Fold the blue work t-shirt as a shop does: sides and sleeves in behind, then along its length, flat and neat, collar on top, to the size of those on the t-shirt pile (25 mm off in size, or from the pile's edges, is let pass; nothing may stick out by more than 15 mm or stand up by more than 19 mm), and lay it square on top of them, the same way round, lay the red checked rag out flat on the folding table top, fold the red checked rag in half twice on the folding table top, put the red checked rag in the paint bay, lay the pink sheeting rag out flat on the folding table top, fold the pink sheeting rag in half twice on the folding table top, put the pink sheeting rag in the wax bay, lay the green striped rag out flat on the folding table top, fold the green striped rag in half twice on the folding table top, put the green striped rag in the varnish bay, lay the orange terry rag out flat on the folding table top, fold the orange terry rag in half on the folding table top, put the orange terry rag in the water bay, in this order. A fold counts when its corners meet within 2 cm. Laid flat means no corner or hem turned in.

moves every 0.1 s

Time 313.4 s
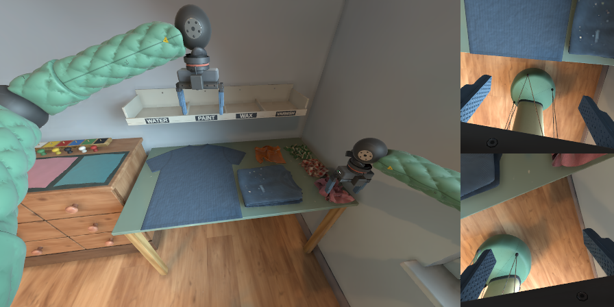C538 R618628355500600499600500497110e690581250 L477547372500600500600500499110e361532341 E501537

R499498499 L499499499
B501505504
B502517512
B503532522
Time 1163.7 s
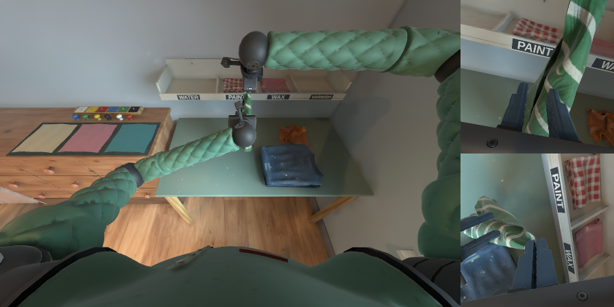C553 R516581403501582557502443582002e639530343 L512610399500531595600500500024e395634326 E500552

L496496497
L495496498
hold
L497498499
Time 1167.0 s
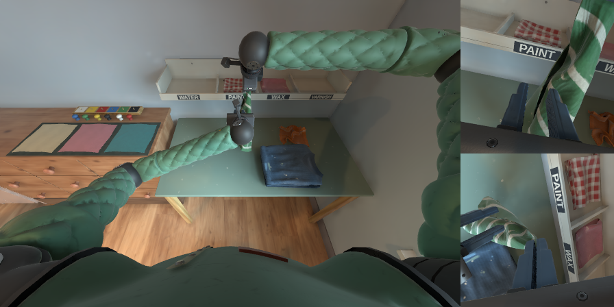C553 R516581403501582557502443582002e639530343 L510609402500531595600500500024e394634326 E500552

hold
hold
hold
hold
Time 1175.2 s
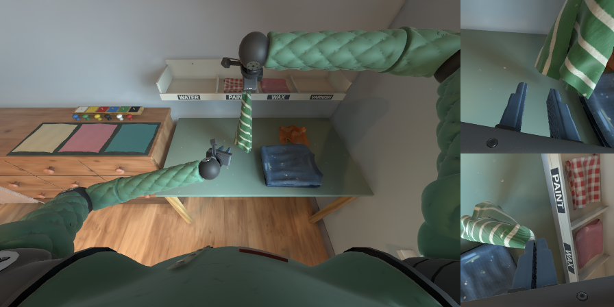C553 R516581403501582557502443582002e639530343 L495651378529546584595500468026e358633299 E500552

L500518497498503501500
L500509498
hold
hold
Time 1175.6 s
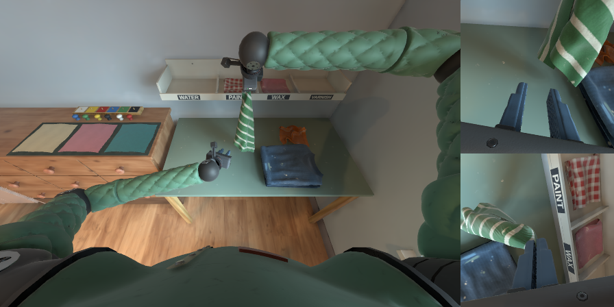C553 R516581403501582557502443582002e639530343 L495654378530547583594500466026e357633297 E500552

hold
hold
hold
L501499499
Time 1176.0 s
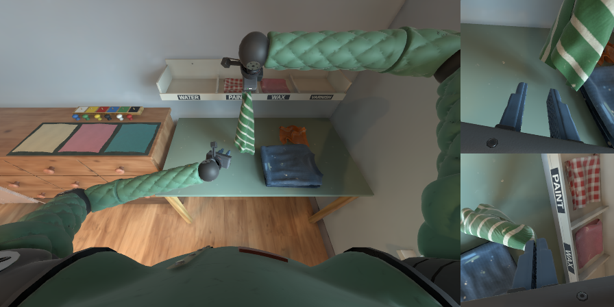C553 R516581403501582557502443582002e639530343 L495654378530547583594500466026e357633297 E500552

L502499499
hold
hold
hold
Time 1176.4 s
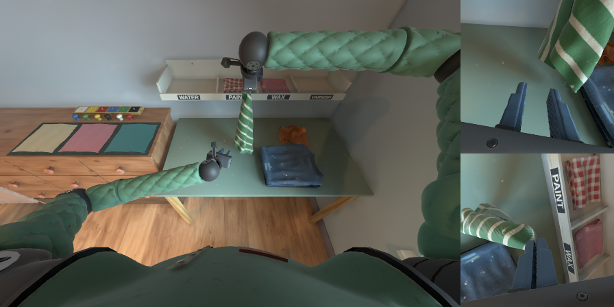C553 R516581403501582557502443582002e639530343 L495654378530547583594500466026e358633298 E500552

hold
hold
hold
hold
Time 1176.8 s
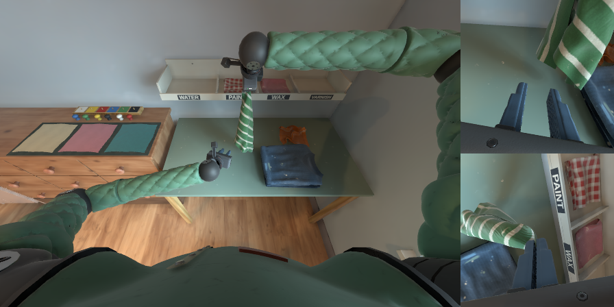C553 R516581403501582557502443582002e639530343 L495654378530547583594500466026e358633298 E500552

hold
hold
hold
hold
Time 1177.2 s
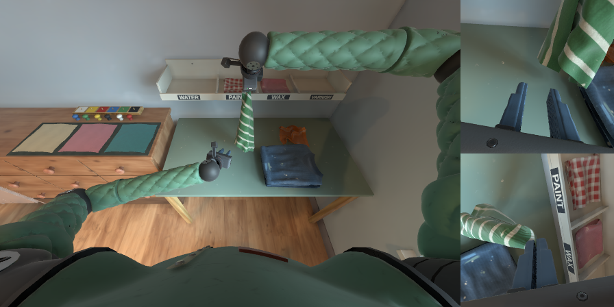C553 R516581403501582557502443582002e639530343 L495654378530547583594500466026e358633298 E500552

hold
hold
hold
hold
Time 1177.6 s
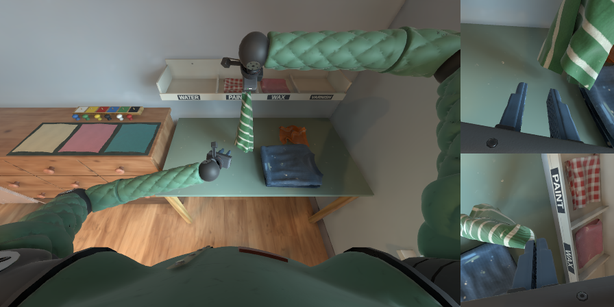C553 R516581403501582557502443582002e639530343 L495654378530547583594500466026e358633298 E500552

hold
hold
hold
hold
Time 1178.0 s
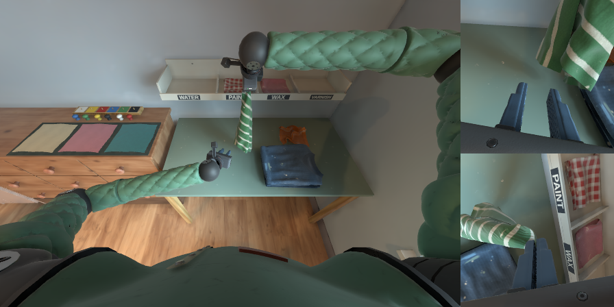C553 R516581403501582557502443582002e639530343 L495654378530547583594500466026e358633298 E500552

hold
hold
hold
hold
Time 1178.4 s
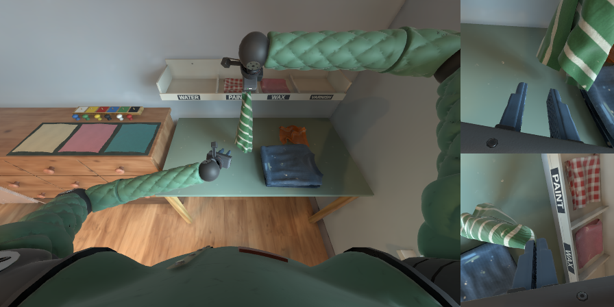C553 R516581403501582557502443582002e639530343 L495654378530547583594500466026e358633298 E500552

hold
hold
hold
hold
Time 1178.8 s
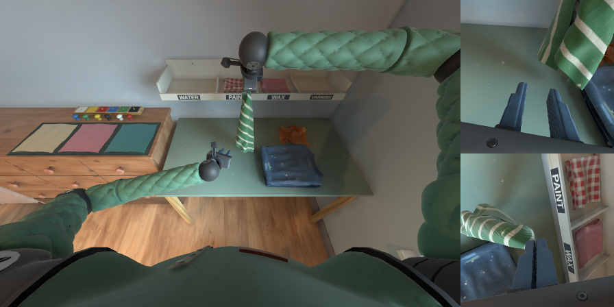C553 R516581403501582557502443582002e639530343 L495654378530547583594500466026e358633298 E500552

hold
hold
hold
hold
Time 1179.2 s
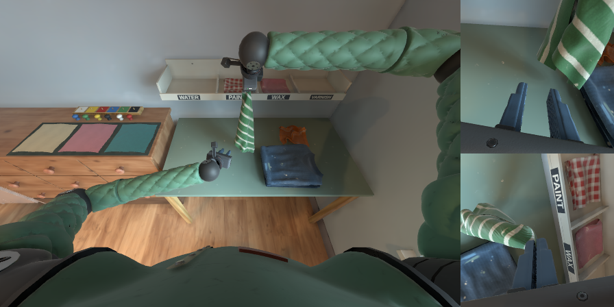C553 R516581403501582557502443582002e639530343 L495654378530547583594500466026e358633298 E500552

hold
hold
hold
hold
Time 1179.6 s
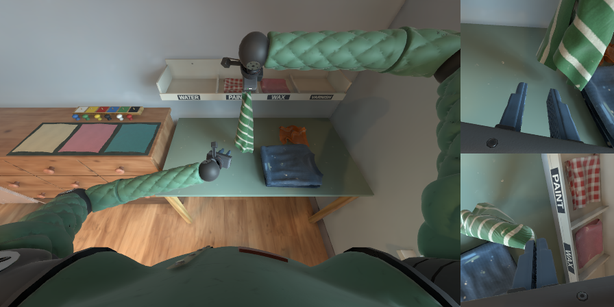C553 R516581403501582557502443582002e639530343 L495654378530547583594500466026e358633298 E500552

hold
hold
hold
hold
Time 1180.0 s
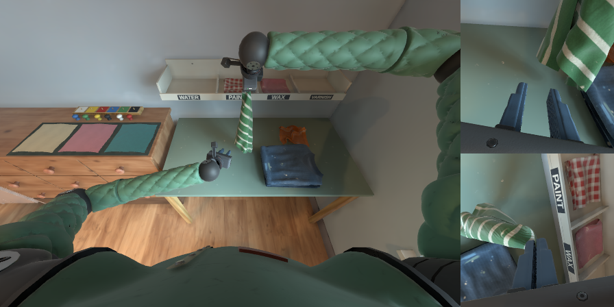C553 R516581403501582557502443582002e639530343 L495654378530547583594500466026e358633298 E500552

hold
hold
hold
hold
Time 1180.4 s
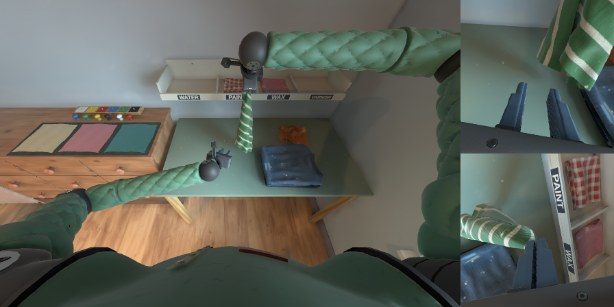C553 R516581403501582557502443582002e639530343 L495654378530547583594500466026e358633298 E500552

hold
hold
hold
hold
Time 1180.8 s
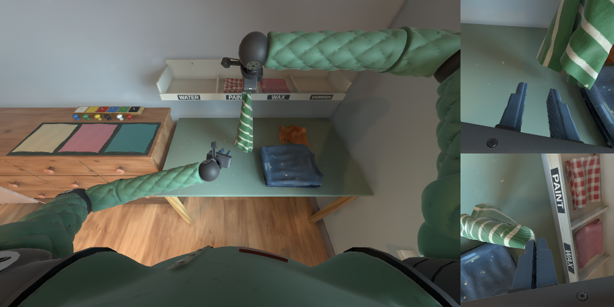C553 R516581403501582557502443582002e639530343 L495654378530547583594500466026e358633298 E500552

hold
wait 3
R500499498498499503500
R500499499496498506500
R501499499494497509500
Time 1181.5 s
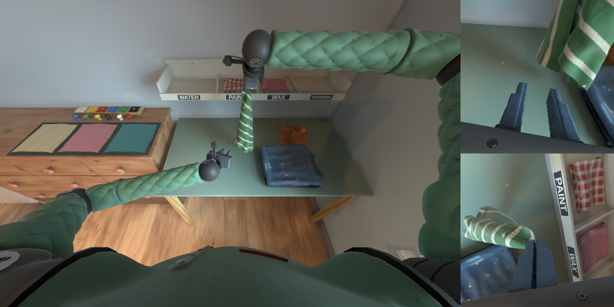C553 R516581403495585553503447585002e641531342 L495654378530547583594500466026e358633298 E500552

R501499499492496511500
R501499499491496512500
R500498498490496512500
R500499498490496512500
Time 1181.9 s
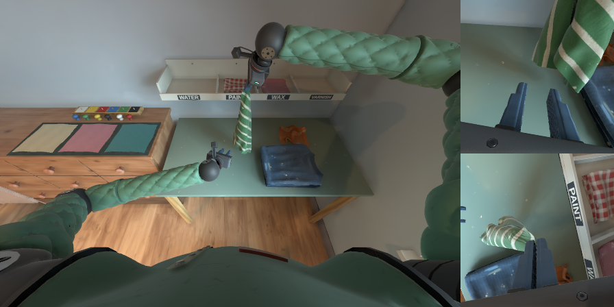C553 R516581403477589540506460592002e647537338 L495654378530547583594500466026e358633298 E500552

R499498499491496513500
R499499499491497513500
R498499499490496512500
R498499498489496510500e503512499
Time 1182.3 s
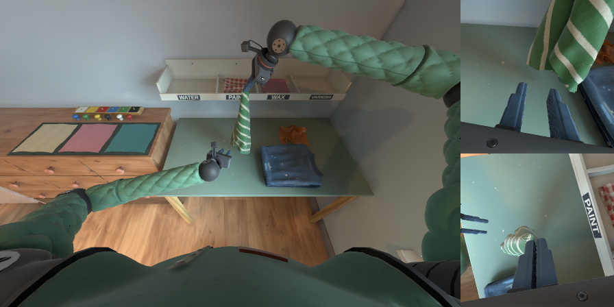C553 R516581403459588525507476597002e652543334 L495654378530547583594500466026e357633298 E500552

R499498498488496509500
R499498498487496508500
R499499498487496508500
R500499498487496508500
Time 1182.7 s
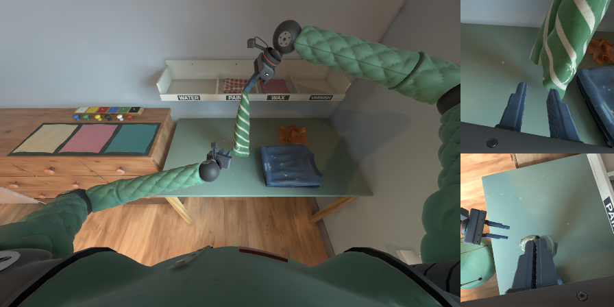C553 R516582403447585505503495600002e652548333 L495655378530547583594500466026e358634297 E500552

R500499498487496507500
R499499498486496507500
R499498499487496507500
R500498499487495508500e490513508
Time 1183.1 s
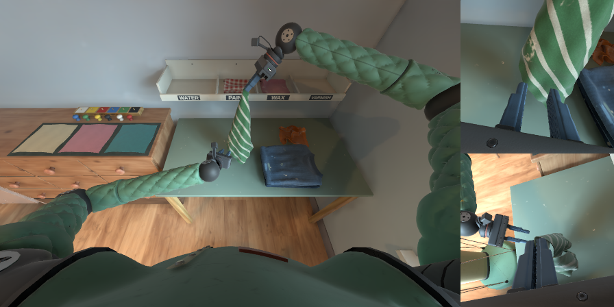C553 R516582403438577485496515599002e651554334 L495655378530547583594500466026e358633297 E500552

R499498499487496508500
R499499499486496507500
R499499499487496507500
R499499499490497506500 L499499499
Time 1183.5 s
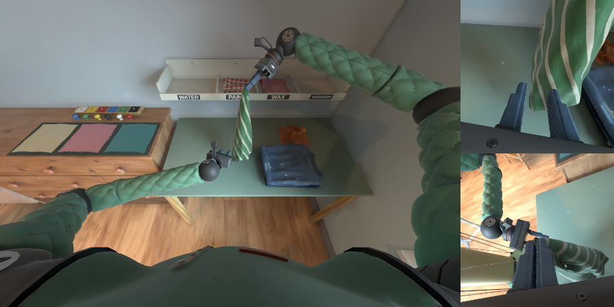C553 R516581403432565467487534593002e648559336 L495654378530547583594500466026e358633297 E500552

R499498499493498504500
R499498498496498502500
hold
hold
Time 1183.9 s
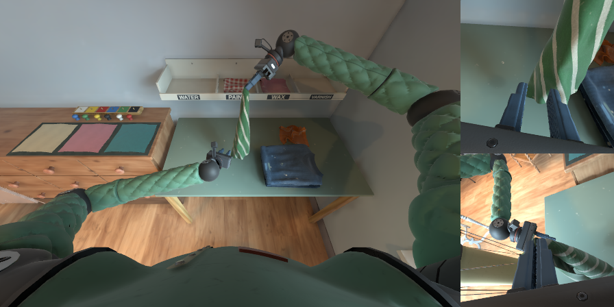C553 R516581403431562462484538591002e646562337 L495654378530547583594500466026e357633297 E500552

hold
hold
R498499499
hold
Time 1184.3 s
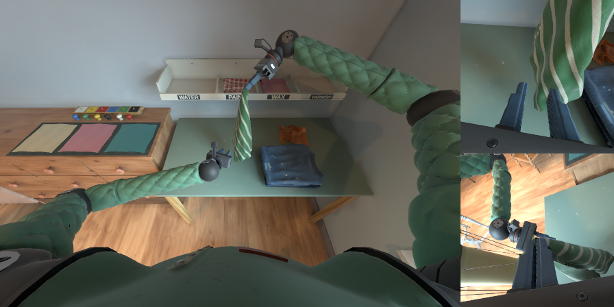C553 R516581404431562462484538591002e646562337 L495654378530547583594500466026e357633297 E500552

R498499498
R499499498
hold
hold
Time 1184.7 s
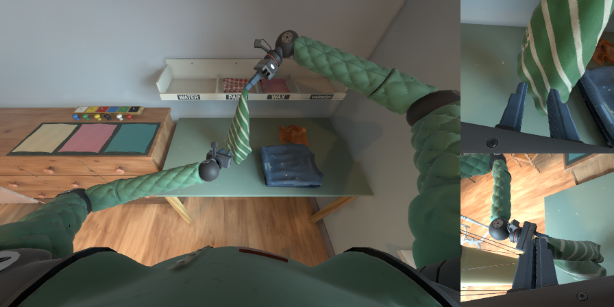C553 R516581403431562462484538591002e646562337 L495654378530547583594500466026e357633297 E500552

hold
hold
hold
hold
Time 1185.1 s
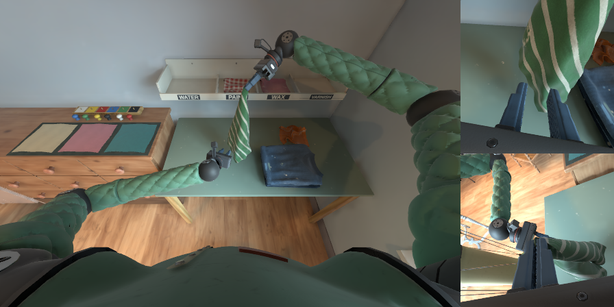C553 R516581403431562462484538591002e646562337 L495654378530547583594500466026e357633297 E500552

hold
hold
hold
hold
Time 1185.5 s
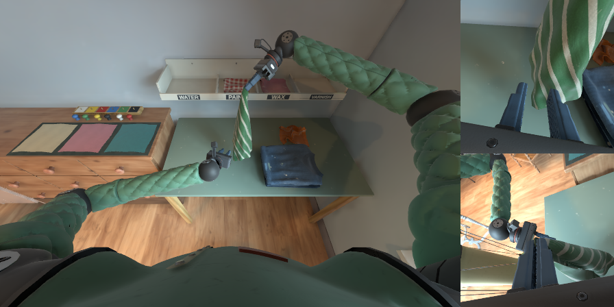C553 R516581403431562462484538591002e646562337 L495654378530547583594500466026e357633297 E500552

hold
hold
hold
hold
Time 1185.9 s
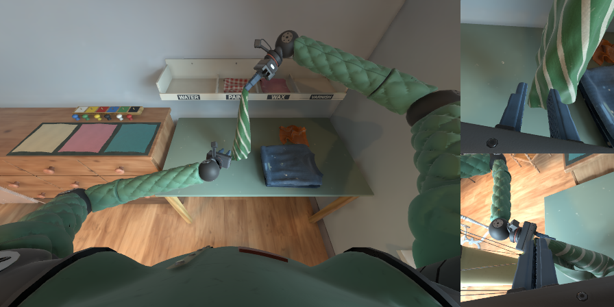C553 R516581403431562462484538591002e646562337 L495654378530547583594500466026e357633297 E500552

hold
hold
hold
hold
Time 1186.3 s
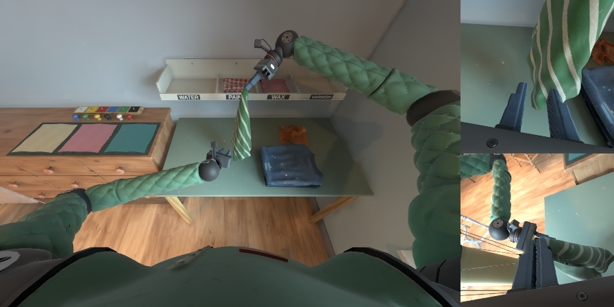C553 R516581403431562462484538591002e646562337 L495654378530547583594500466026e357633297 E500552

hold
hold
hold
hold
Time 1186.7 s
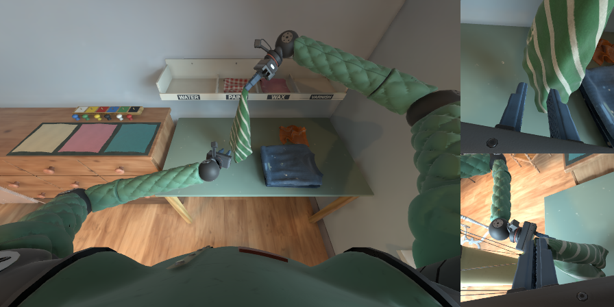C553 R516581403431562462484538591002e646562337 L495654378530547583594500466026e357633297 E500552

hold
hold
hold
hold
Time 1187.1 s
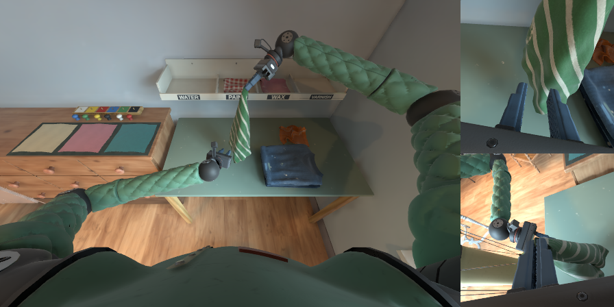C553 R516581403431562462484538591002e646562337 L495654378530547583594500466026e357633297 E500552

hold
hold
hold
hold
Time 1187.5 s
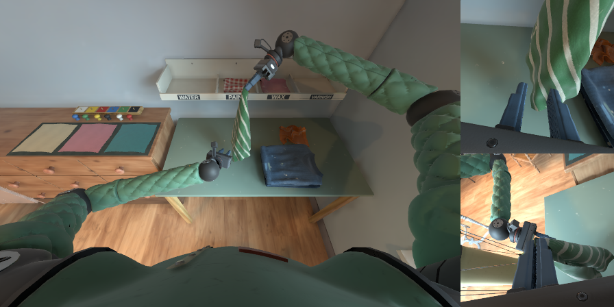C553 R516581403431562462484538591002e646562337 L495654378530547583594500466026e357633297 E500552

hold
hold
hold
hold
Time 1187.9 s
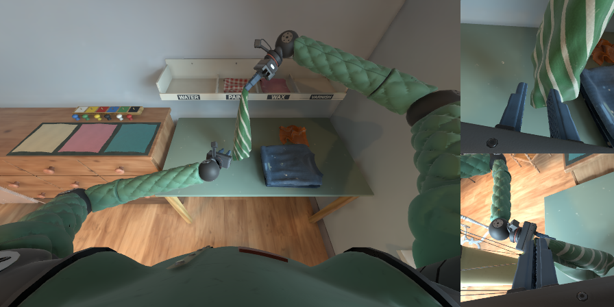C553 R516581403431562462484538591002e646562337 L495654378530547583594500466026e357633297 E500552

hold
hold
hold
hold
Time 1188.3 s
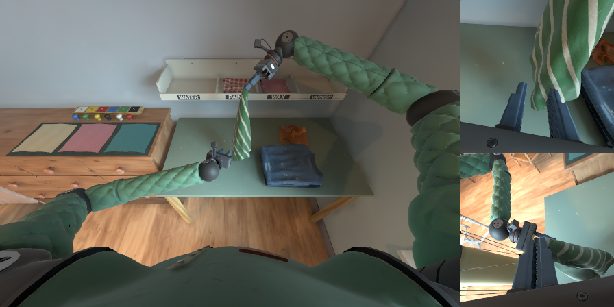C553 R516581403431562462484538591002e646562337 L495654378530547583594500466026e357633297 E500552

hold
hold
hold
hold
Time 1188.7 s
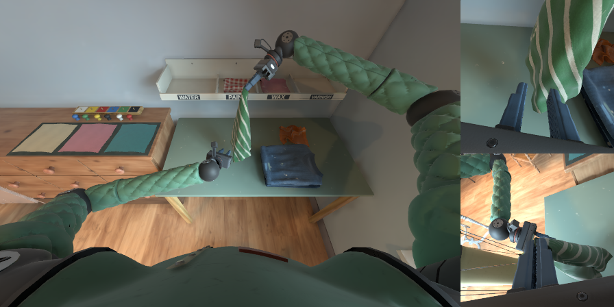C553 R516581403431562462484538591002e646562337 L495654378530547583594500466026e357633297 E500552

hold
hold
hold
hold
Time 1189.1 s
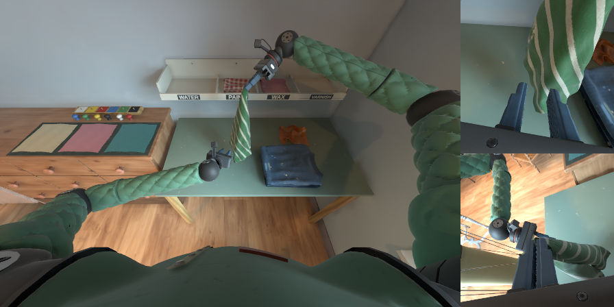C553 R516581403431562462484538591002e646562337 L495654378530547583594500466026e357633297 E500552

hold
hold
hold
L497502500500503500500
L493505502500507499500
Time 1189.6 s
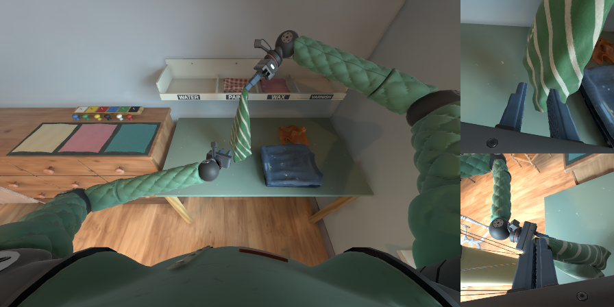C553 R516581403431562462484538591002e646562337 L495655378532547582593500464026e356632297 E500552

L488508503501511499500
L486511504502515499500
L486513505502516499500
L488514506501516499500e479472503
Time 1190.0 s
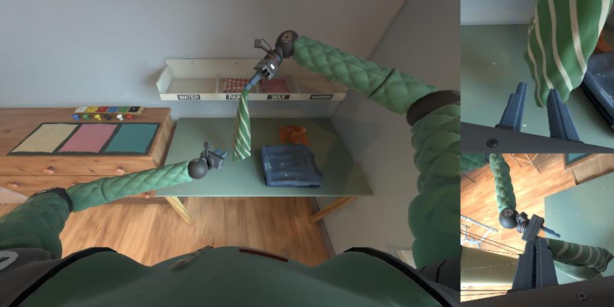C553 R516581403431562463484538591002e646562337 L489660380547545576585500447026e346624294 E500552

L490514506501517499500
L491515507501517499500
L495515506501516499500
L498515506501516499500
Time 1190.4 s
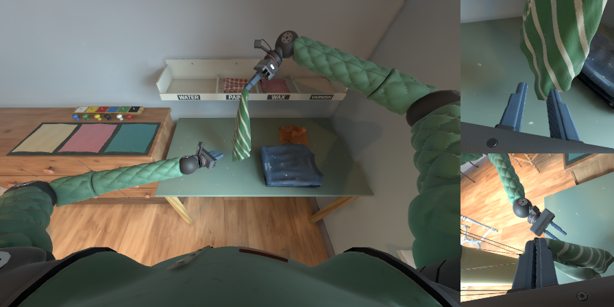C553 R516581403431562462484538591002e647562337 L486667384565543562569500428026e340613296 E500552

L500516506501516499500
L500516507501516498500
L500517507501516498500
L500517507500516499500
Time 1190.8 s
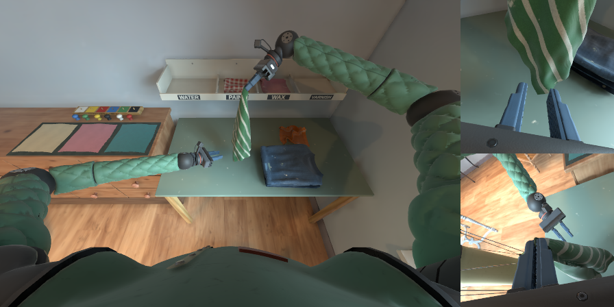C553 R516581403431562462484538591002e647562337 L486675387579540546550500413026e340605304 E500552

L500517508500516499500
L501517508501515499500
L501514505501512499500
L501509504500509500500
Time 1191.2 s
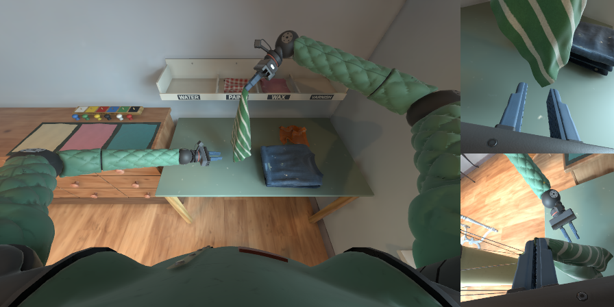C553 R516581403431562462484538591002e647562336 L486682390588538528530500405026e345597316 E500552

L500504501500505500500
hold
hold
hold
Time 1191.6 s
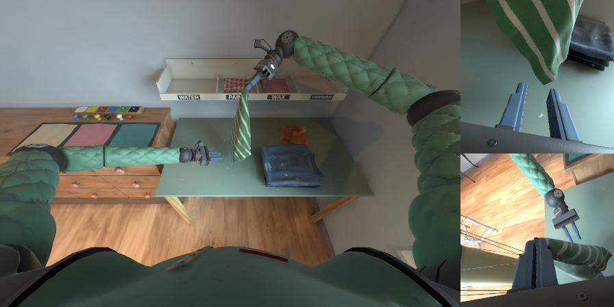C553 R516581403431562463484538591002e647562336 L486684391590538524526500403026e346596319 E500552

R499497499500498499500 L500498500
R498495500501495499500 L498497501500501500500
R496491500501492499500 L497496500
R495489500501489498500 L497496499500501500500
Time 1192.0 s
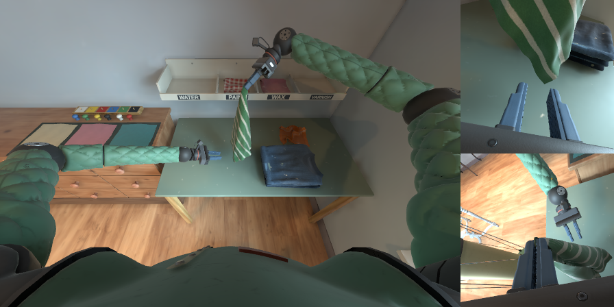C553 R515579403434563458479537590002e643561339 L485683391590538523525500403026e346595319 E500552

R493488500502488498500 L497495498500502499500
R493488500502488498500e474493519 L497495499500502499500
R494489499502488498500e475491518 L497495499500502500500
R495488499502488498500 L498494499
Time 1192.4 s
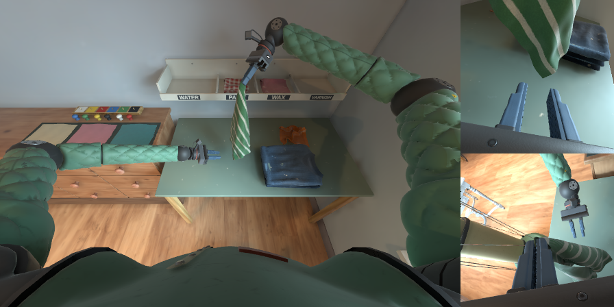C553 R512575404445566449463536586002e636557345 L484682391591537521522500403026e346592320 E500552

R496489499502488498500 L499493499501501499500
R496488499502488499500 L499494499501502499500
R495489499502488499500 L498495499500502499500
R496490499502488498500 L499494500
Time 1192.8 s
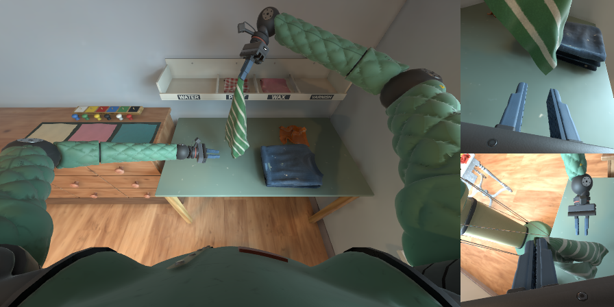C553 R510570404456569442449534579002e628554351 L483679391592536519520500402026e345591320 E500552

R496490499502488498500 L499495499500501500500
R496490499502488498500e475489513 L500494499500502500500
R497490499503488498500e474490513 L501493500500502499500
R496489498503488499500e473494513 L502493499500502499500
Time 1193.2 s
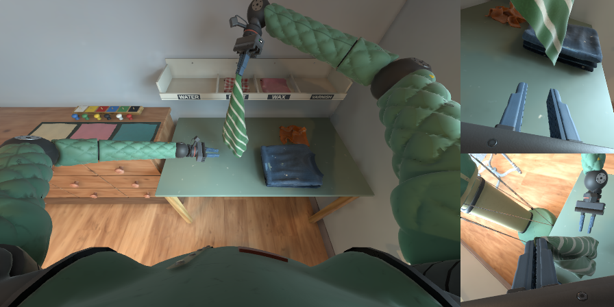C553 R508567404470572437436534569002e619550355 L483678391592535516518500402026e345589320 E500552

R496490498502489500500e475492512 L501494499
R496490499503489500500e477487511 L502494498500501500500
R496488499503488500500e477477509 L502492499501502499500e505499506
R495488499503488500500e477472508 L502491500e505500505
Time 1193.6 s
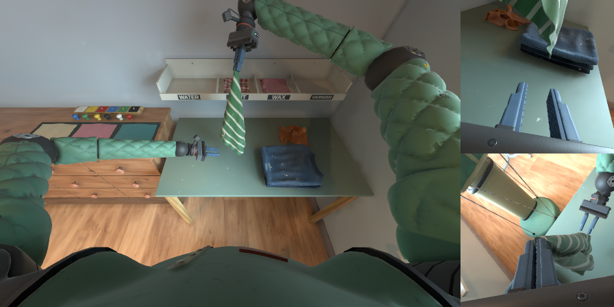C553 R505563404481574436425531558002e613542358 L483675391593534515515500401026e345587321 E500552

R496491499503488500500e477474507 L502493499500501500500e505502505
R496490499503488500500e477474507 L503492500500501500500e506500507
R496490499503488500500e476475506 L503493500500502499500e507498508
R496490500503489500500e476475505 L503493499e507500507
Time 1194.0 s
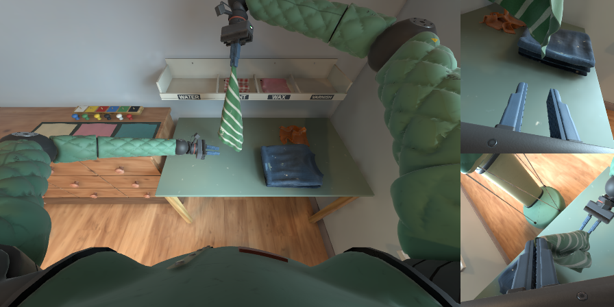C553 R503559404493577436416529545002e607529360 L484672392594533513513500401026e346586322 E500552

R496490500503488500500e474475505 L504493499
R496490499503488500500e474476504 L504493499500501500500
R496490499504488500500e475476503 L504492499500502499500
R495491499504489500500e474477503 L505492499
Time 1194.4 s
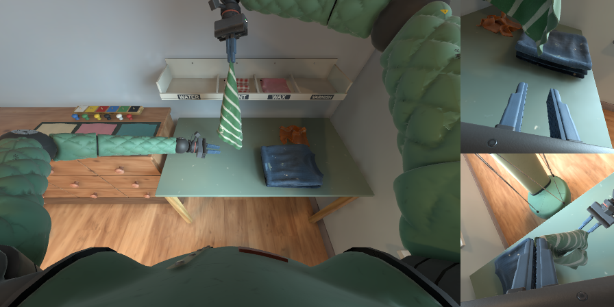C553 R501555405504580440409528530002e600516359 L485670392594532511511500401026e346585323 E500552

R497493499502491500500e477483502 L504494500
R499494499501493500500e480491503 L503496499500501500500
Re486498503 L503497499
R501498499501499500500
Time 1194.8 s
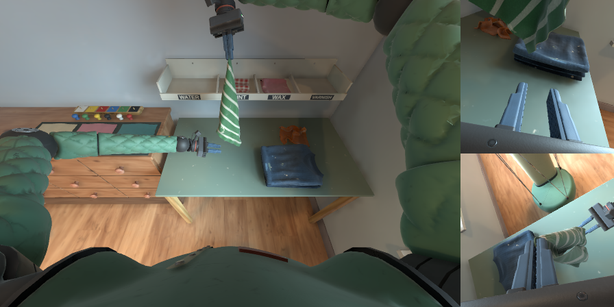C553 R500553405511581442406528521002e596509359 L486668392594532510510500401026e347584324 E500552

hold
R501498498
hold
hold
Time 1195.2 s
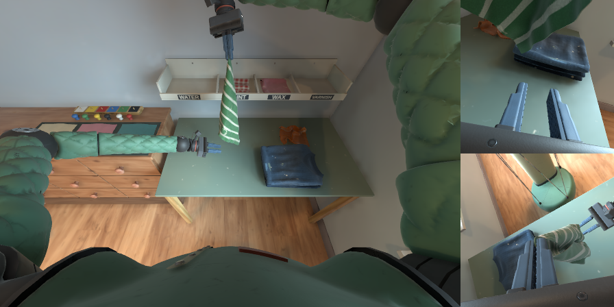C553 R500554405511581442406527521002e596508359 L486668392594532510510500401026e347584324 E500552

R502498498
R503498498
R503498498
L501498499
